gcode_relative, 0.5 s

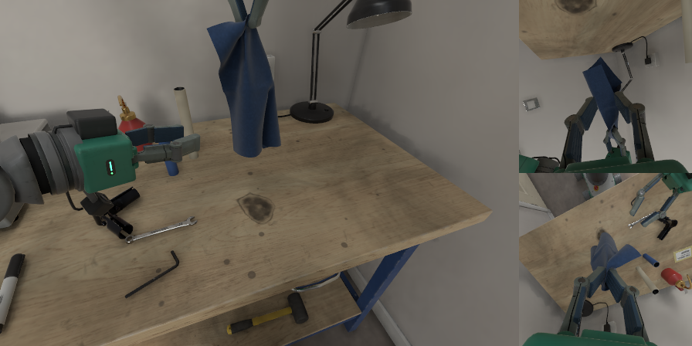R 489 -122 1261, -1 0 -100, 57 82 0, 3. L 439 -7 1124, 49 -84 -23, 87 50 0, 30. Base. Head -17 39. Camera 125 -26 1299, 74 -23 -63, -29 -96 0

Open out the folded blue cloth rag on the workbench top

T1 G91 G1 X0.0 Y0.0 Z0.0 A0.0 B0.0 C0.0 S0.0
T2 G91 G1 X-0.1 Y-0.4 Z-0.7
